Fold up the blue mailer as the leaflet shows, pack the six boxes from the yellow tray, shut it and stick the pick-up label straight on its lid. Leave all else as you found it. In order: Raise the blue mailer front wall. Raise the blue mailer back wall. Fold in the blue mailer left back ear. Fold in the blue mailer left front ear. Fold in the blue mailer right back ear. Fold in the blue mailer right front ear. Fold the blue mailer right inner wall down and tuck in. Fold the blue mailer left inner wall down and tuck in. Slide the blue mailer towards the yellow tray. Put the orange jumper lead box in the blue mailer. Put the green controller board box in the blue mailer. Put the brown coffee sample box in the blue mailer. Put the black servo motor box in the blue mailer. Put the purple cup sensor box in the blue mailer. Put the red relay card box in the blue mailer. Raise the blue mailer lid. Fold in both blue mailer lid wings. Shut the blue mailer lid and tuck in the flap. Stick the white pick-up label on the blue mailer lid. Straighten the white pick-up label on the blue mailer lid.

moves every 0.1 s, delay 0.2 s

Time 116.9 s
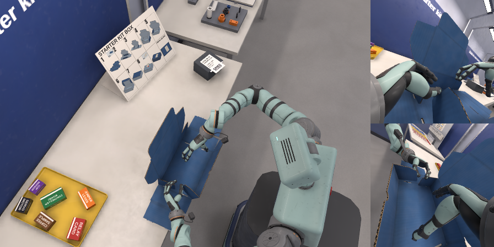C559 R515808398500598482409492460081t513485601i518589604m503591605e583791463 L493816365540518590586527456017t513475604i517447606m503444605e509782254

R507498533485508498500t500505501i500498501m500497501
R507500533485508498500t500500501i500505498m500501500 Lm496500500
R507499532485508498500
R508500532485508498500t500499500i500503499 Lm496500500
R508499532485508498500 Lm497500500
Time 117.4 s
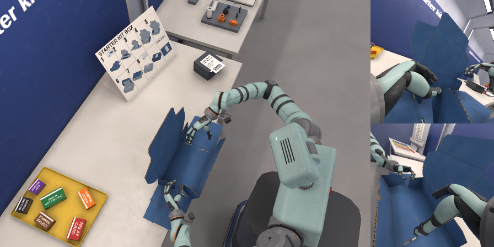C559 R519804414497589455404486477081t513490603i518587605m503589605e601792471 L493816365540519590586527456017t512475604i517447606m503445606e509782253

R507500532485508498500
R504503530484508498500t500499500 Lm497501499
R500506529485508498500
R497509528485508498500
R495511527485508499500
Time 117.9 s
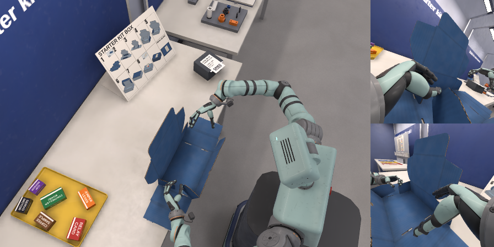C559 R523804430491572431401484497081t513489603i518590604m503590605e617796472 L493816365540519590586527456017t512475604i517447606m503445606e509782254

R493512527485508499500
R493513526485508498500
R493513525485508498500 Lm497501500
R491512524486508498500
R484513523486508498500
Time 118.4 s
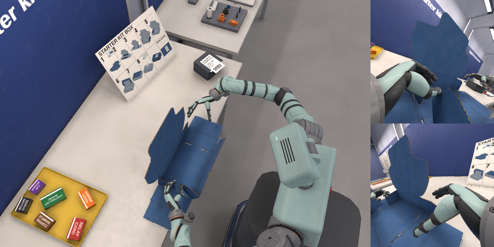C559 R520809445481550415402489516081t513489603i518589604m503590605e621805469 L493816365540519590586527456016t512475604i517447606m503446605e509782254

R476514520487507499500 Lm498501500
R466513514489506499500
R459512509491506499500
R456512505492506499500
R457511500494505499500 Lm497500501
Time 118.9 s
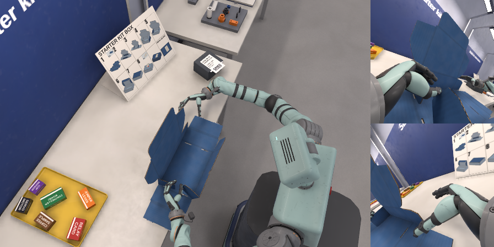C559 R509815456471529409404496529081t513489603i518589604m503590605e611812464 L493816365540519590586526456016t512475604i517447606m503446605e509782254

R467508487497503499500
R479504476499502499500
R488501477
R493500484
R496500491
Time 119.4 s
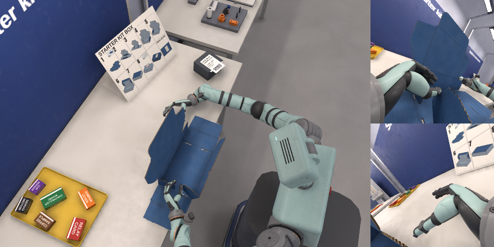C559 R490820451466520408406501535081t513489603i518589604m503590605e593814457 L493816365540519590586526456016t512475604i517447606m504446606e509782254

Lm497501499
hold
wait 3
R499500500
R498500500
hold
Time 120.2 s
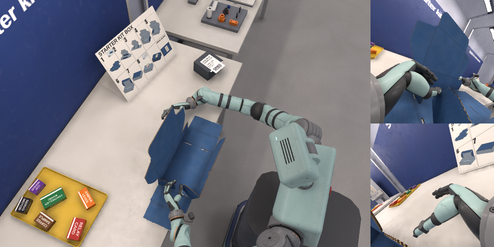C559 R488820448465520409407501536081t513489603i518589604m503590605e593815456 L493816365540519590586526456016t513475604i517447606m504446605e509782254

hold
hold
R503500498
R507500496
R510500495
R512500494
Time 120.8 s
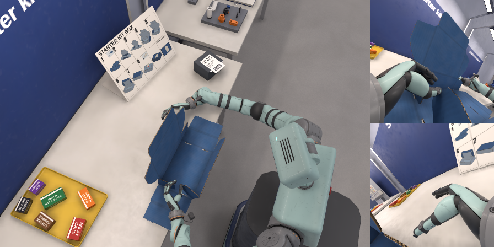C559 R488821447465521409407501536081t513489603i518589604m503590605e593815456 L493816365540519590586526456016t513475604i517447606m504446605e509782254

R513500493500501500500
R514500492500502500500
R513500490499502500500
R512500488499502500500
R510499486500502500500
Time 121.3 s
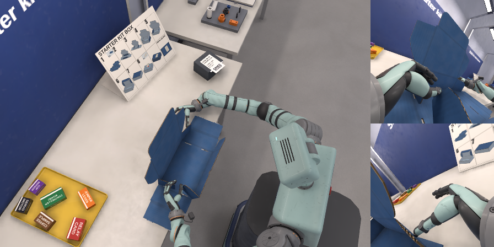C559 R495821444463521409407501538081t513490603i518589604m503590605e602818458 L493816365540519590586526456016t513475604i517447606m504446605e509782254

R509499485500502500500 Lm497500501
R506500485500502500500
R503500484500502500500t501498499
R501500484500502500500
R499499484500502500500
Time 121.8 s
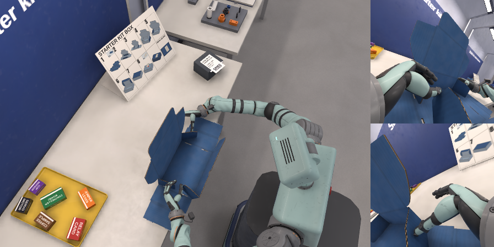C559 R500821436459520411409501542081t513490603i518589604m503590605e610820459 L493816365540519590586526456016t513475604i517447606m504446606e509782254

R497499484500502500500t501498500 Lm497501499
R495499484t502499500
R493500485t502500500
R492500486t502503501
R492500489t502505502
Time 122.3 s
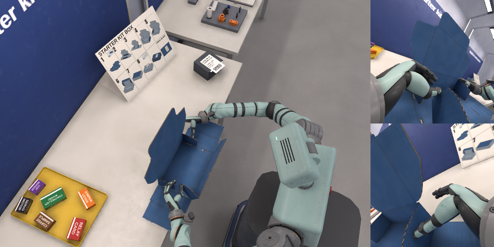C559 R500821428456521412411501545081t512486602i518589604m503590605e611819459 L493816365540519590586526456016t512475604i517447606m503447605e509782254

R494499493500501500500t502505502
R496499497 Lm497500500
Rt501503501
Rt501503501
Lm497500501
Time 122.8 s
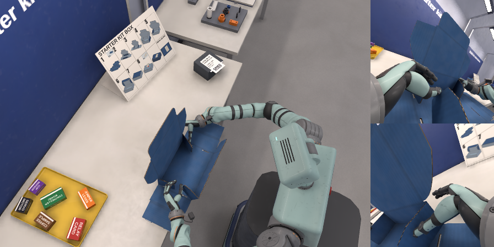C559 R497821424456520412411500545081t513489603i518589604m503590605e608819459 L493816365540519590586526456016t513475604i517447606m503447605e509782254

Rt500504501i500497501m500498500
R500499499t500505501i500495501m500495500
R499499497500501500500t500499500
R499500495i500495500m500494500e499496503
R499500493500501500500i500495500m500494500
R499500492500502500500i500495500m500494500
